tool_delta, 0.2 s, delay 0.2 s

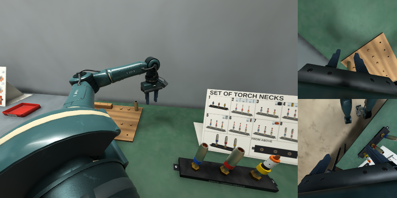R 326 145 -57, 0 100 0, -64 0 77, 110. L 16 325 502, 0 100 0, -87 1 -50, 43. Base. Head 50 32. Camera 486, 0 53 85, 100 0 0

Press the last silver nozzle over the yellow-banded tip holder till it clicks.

R500500500 L400529512499499500500 B500500500
